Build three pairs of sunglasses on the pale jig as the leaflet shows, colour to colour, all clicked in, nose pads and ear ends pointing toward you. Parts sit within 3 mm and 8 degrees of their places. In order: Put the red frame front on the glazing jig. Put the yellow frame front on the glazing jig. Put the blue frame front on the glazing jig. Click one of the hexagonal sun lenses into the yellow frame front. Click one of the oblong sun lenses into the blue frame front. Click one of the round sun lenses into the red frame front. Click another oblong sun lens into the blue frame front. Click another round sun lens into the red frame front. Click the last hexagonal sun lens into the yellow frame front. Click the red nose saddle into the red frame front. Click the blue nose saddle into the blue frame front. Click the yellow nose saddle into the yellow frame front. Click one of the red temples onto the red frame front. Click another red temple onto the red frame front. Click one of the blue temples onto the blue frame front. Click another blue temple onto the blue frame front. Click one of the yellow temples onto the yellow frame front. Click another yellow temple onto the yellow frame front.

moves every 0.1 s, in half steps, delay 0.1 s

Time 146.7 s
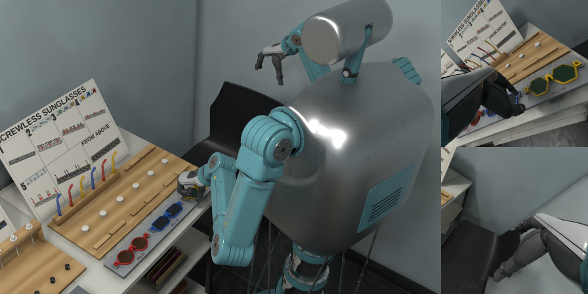C541 R558746623500600500436500577096t515488623i521606624m504606625e618752585 L498808531502600504594500467014t515474624i515432626m506457574e528764450

B491496547
B494497533
B497499515
hold
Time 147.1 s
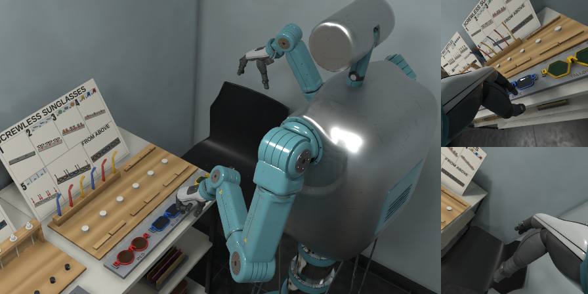C541 R546746616500600500427500568096t515488623i521606624m504606625e609752586 L499808517501600505598500479014t515474624i515432626m506457574e540764438

hold
hold
hold
hold
Lt500503501i500496501
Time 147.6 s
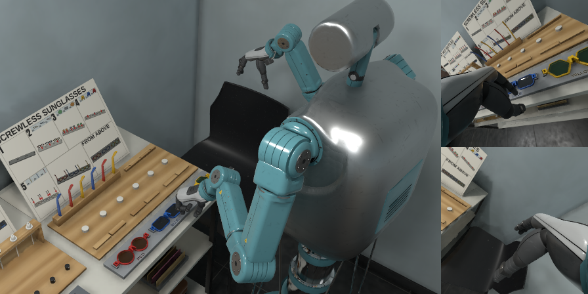C541 R546746616500600500427500569096t515488623i521606624m504606625e609752586 L498808517501600504598500479014t515474624i515432626m506457574e540764438

Lt499513502i499485502
Lt500526502i500476501
Lt501529499i500469497
Lt501525496i501477496
